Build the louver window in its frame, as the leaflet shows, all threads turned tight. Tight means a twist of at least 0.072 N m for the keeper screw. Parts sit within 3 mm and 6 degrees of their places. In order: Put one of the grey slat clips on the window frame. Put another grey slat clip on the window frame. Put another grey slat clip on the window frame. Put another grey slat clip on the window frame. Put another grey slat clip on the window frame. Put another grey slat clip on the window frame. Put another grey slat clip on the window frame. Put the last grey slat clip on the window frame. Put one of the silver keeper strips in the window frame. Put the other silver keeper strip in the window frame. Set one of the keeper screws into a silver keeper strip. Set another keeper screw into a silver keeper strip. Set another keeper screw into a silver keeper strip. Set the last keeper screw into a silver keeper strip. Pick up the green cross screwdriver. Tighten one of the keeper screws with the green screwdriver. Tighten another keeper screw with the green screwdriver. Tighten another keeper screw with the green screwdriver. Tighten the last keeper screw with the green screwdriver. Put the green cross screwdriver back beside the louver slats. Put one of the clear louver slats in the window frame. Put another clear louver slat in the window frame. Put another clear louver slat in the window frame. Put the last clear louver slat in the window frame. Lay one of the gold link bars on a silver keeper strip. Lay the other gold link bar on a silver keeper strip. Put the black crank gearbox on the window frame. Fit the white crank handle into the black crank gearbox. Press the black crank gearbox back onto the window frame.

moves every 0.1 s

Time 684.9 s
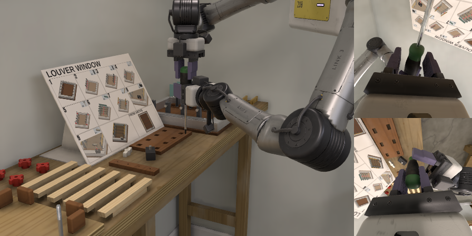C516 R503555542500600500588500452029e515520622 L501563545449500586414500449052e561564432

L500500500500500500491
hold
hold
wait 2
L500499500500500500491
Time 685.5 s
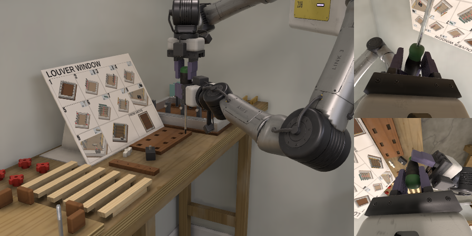C516 R503555542500600500588500452029e515520622 L501563545449500586414500449043e561564432

hold
L501500500501500500491
hold
L501500500500500500491
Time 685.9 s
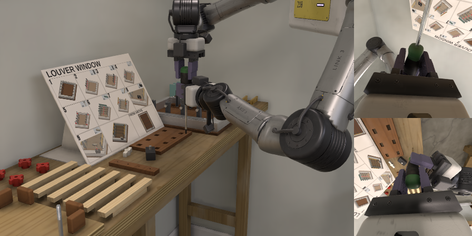C516 R503555542501600500588500452029e515520622 L501563545449499586414500449033e561564432

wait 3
R499500500500501501519
hold
hold
R499500500500500500500
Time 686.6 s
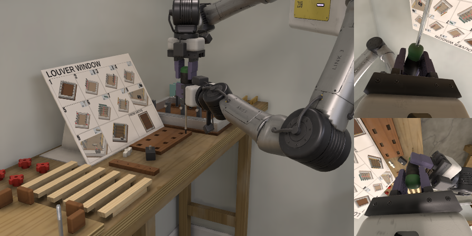C516 R503555542500600500588500452029e515520622 L501563545449500586414500449033e561564432

hold
hold
hold
hold
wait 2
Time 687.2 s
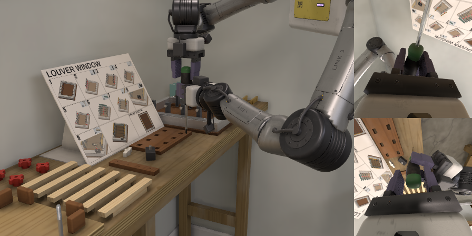C516 R503555542500600500588500452048e515520622 L501563545449500586414500449033e561564432

R500500499498499501500
R500499499496499502500
R499498499494498503500
R499497499492498504500
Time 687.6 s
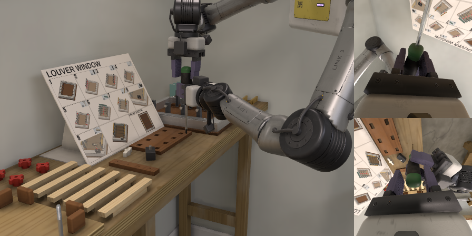C516 R502555541497600493589499454048e516520624 L501563545449500586414500449033e561564432

R499496498489497505500
R499496498487496506500
R499496498486495507500
R500496498486495507500
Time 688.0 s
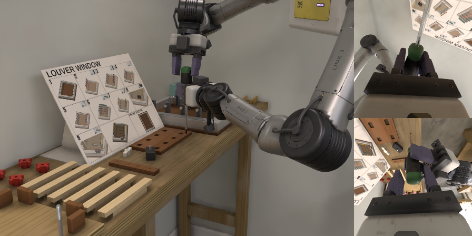C516 R502553541489596474591499459048e522520631 L501563545449500586414500449033e561564432

R500496498485496506500
R499496499485497506500
R500497499485497506500
R500498498484497506500
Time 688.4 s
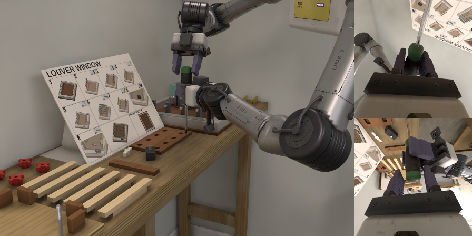C516 R502552540483587453593499464048e530520639 L501563545449500586414500449033e561564432

R499499498484497506500
R500499499484498506500
R500499499484498506500
R500499499484497505500
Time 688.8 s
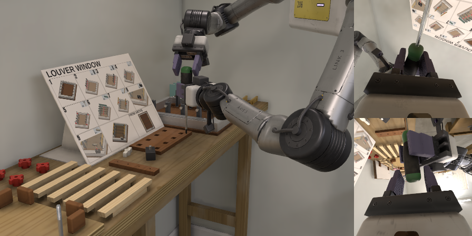C516 R502551539478572434595499468048e539520646 L501563545449500586414500449033e561564432

R500499499484497505500
R500499499484498505500
R500499499484498505500
R500499499484498505500
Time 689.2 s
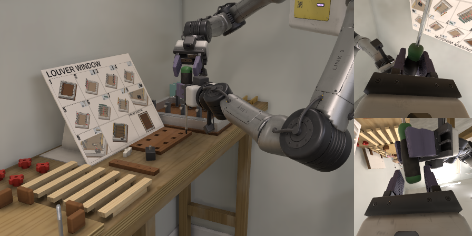C516 R502551539477552418596499472048e546519650 L501563545449500586414500449033e561564432

R500500499484498505500e507494506
R500500500484499505500
R500500500486500505500
R500501500489500504500e504504501
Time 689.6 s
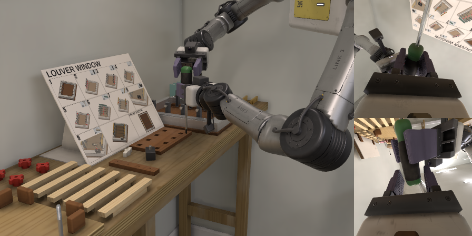C516 R502551538475532409596500473048e548517652 L501563545449500586414500449033e561564432

R499501500491500503500
R500502499490500503500e522529495
R500501499489500503500
R500502500488500503500 L500500500
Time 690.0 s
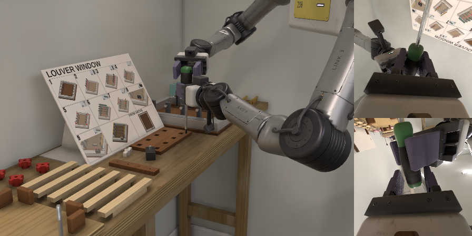C516 R502551538474519405596499473048e556527650 L501563545449500586414500449033e561564432

R501501500489500503500
R501501500491500503500
R500501501493500503500
R500501501494500502500
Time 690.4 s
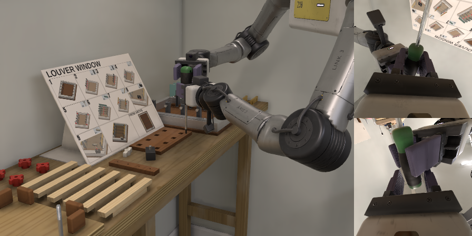C516 R502552539473504404596500473048e568541644 L501563545449500586414500449033e561564432

R500500500495500501500
hold
hold
hold
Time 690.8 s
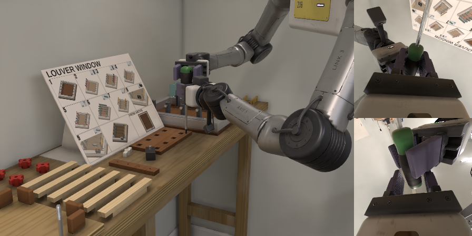C516 R502552539473500404596500473048e571544642 L501563545449500586414500449033e561564432

R500501500
R500502500500500500491
hold
hold
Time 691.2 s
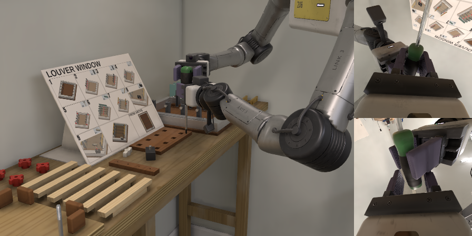C516 R502552539473500404596500473048e571545642 L501563545449500586414500449033e561564432

hold
hold
R500500500500500500491
hold
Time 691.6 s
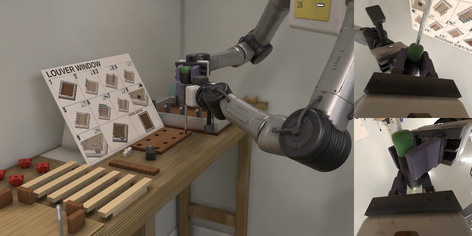C516 R502552539473500404596499473032e571545642 L501563545449500586414500449033e561564432

R499500500500500500491
hold
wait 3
L501500500500500501519
hold
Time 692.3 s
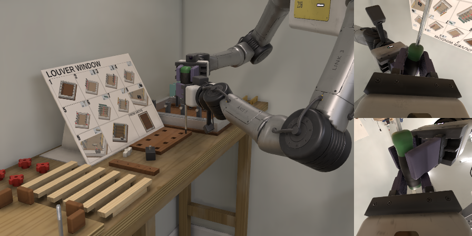C516 R502552539474500404596500474031e571545642 L501563545449500586414500449033e561564432

hold
hold
hold
L500500500
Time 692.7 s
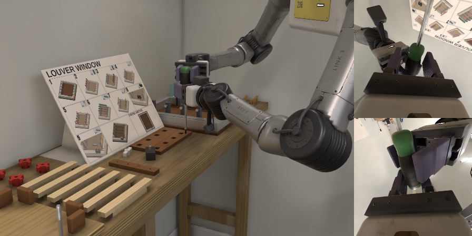C516 R502553539473500404596499473031e571545642 L501563545449499586414500449051e561564432

hold
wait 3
L502500496
L506500490
L510501483
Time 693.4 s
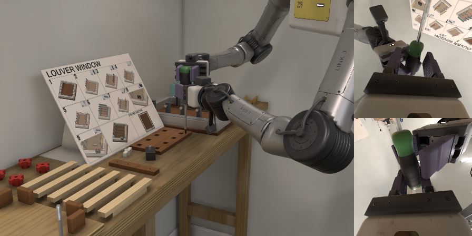C516 R502552539473500404596499473031e571545642 L503563542449499586414500449052e562564430

L512501477500500499500
L513501470499499498500
L511501465497496496500e510489466
R500499503502501500500 L505503466495494493500
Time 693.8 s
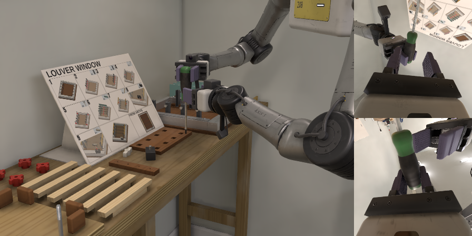C516 R502553539473501404596499473031e571545642 L508564529446505584416502446052e568562418

R500497506503501499500 L499504470494492491500
R499495511506501498500 L496505474493491490500
R500495514508501498500 L497505474492491490500
R500493517510501497500 L496505473492491489500
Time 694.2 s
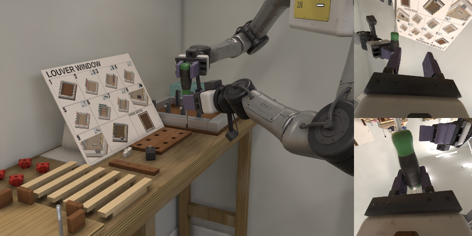C516 R502551544472511405596499472031e568536648 L507566517437522575425507435052e566555408

R500492520512501496500 L496505472493491489500
R499491524514501496500 L496504473493491490500
R500491527515502496500 L496504474493491490500
R503493531515503495500 L496504473492491489500e493483485
